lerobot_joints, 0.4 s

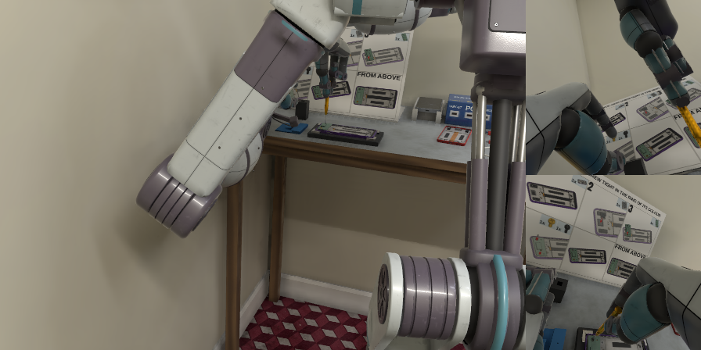R joints 109 -3 -99 95 -131 107 -50, 635 248 935, 11 1 -99, 84 -53 9, 0, tips 22 49 153, 25 67 154, 9 56 79. L joints 15 33 1 108 20 10 26, 707 349 905, 88 -31 -36, -41 -10 -91, 12, tips 22 -35 154, 23 -82 155, 9 -54 92. Torso joints 463. Base. Camera -817 214 1254, 92 13 -37, 15 -99 3
{"right_j1.pos": 109.1, "right_j2.pos": -3.5, "right_j3.pos": -99.2, "right_j4.pos": 94.9, "right_j5.pos": -130.6, "right_j6.pos": 106.9, "right_j7.pos": -50.2, "right_grip.pos": 0, "right_thumb_x.pos": 21.8, "right_thumb_y.pos": 49.1, "right_thumb_z.pos": 153.1, "right_index_x.pos": 25.3, "right_index_y.pos": 66.5, "right_index_z.pos": 154.3, "right_middle_x.pos": 8.8, "right_middle_y.pos": 55.9, "right_middle_z.pos": 78.8, "left_j1.pos": 14.7, "left_j2.pos": 33.3, "left_j3.pos": 0.9, "left_j4.pos": 107.7, "left_j5.pos": 20.5, "left_j6.pos": 10.0, "left_j7.pos": 25.9, "left_grip.pos": 10, "left_thumb_x.pos": 21.5, "left_thumb_y.pos": -34.9, "left_thumb_z.pos": 153.5, "left_index_x.pos": 23.5, "left_index_y.pos": -81.7, "left_index_z.pos": 154.8, "left_middle_x.pos": 8.7, "left_middle_y.pos": -53.9, "left_middle_z.pos": 92.5, "t1.pos": 462.7, "forward.pos": 0.0, "left.pos": 0.0, "turn_left.pos": 0.0}

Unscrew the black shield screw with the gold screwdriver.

{"right_j1.pos": 109.9, "right_j2.pos": 0.6, "right_j3.pos": -100.1, "right_j4.pos": 100.3, "right_j5.pos": -135.6, "right_j6.pos": 98.3, "right_j7.pos": -60.4, "right_grip.pos": 0, "right_thumb_x.pos": 24.5, "right_thumb_y.pos": 65.9, "right_thumb_z.pos": 147.2, "right_index_x.pos": 27.8, "right_index_y.pos": 50.5, "right_index_z.pos": 148.0, "right_middle_x.pos": 8.8, "right_middle_y.pos": 55.9, "right_middle_z.pos": 79.3, "left_j1.pos": 14.9, "left_j2.pos": 33.4, "left_j3.pos": 1.0, "left_j4.pos": 107.9, "left_j5.pos": 20.5, "left_j6.pos": 9.7, "left_j7.pos": 26.0, "left_grip.pos": 11, "left_thumb_x.pos": 21.7, "left_thumb_y.pos": -34.7, "left_thumb_z.pos": 153.6, "left_index_x.pos": 23.4, "left_index_y.pos": -81.8, "left_index_z.pos": 154.8, "left_middle_x.pos": 8.6, "left_middle_y.pos": -54.2, "left_middle_z.pos": 92.8, "t1.pos": 460.4, "forward.pos": 0.0, "left.pos": 0.1, "turn_left.pos": 0.0}
